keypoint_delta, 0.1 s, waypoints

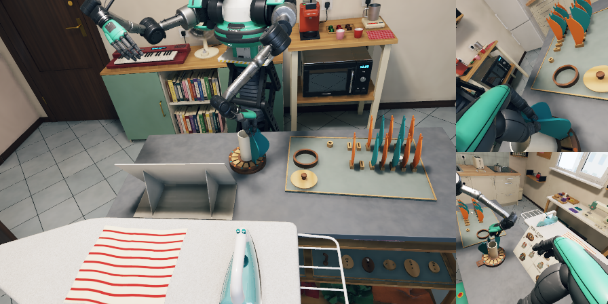R -422 425 1204, 38 90 18, 45 -1 -89, 96, tips 15 -12 123, 21 106 124, 4 106 125, -13 107 122, -28 104 102. L -2 783 1053, 6 100 1, -82 6 -57, 0, tips 15 -40 125, 16 -54 126, 6 -44 66, -9 -41 60, -21 -40 54. Base. Camera 1764, -8 63 77, 99 13 0

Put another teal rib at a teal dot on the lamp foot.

R500500501501500498498500497t500500500i500500500m500500500r500500500 L499511502t501492498i501508498m500500500r500500500l500500500 B500500500
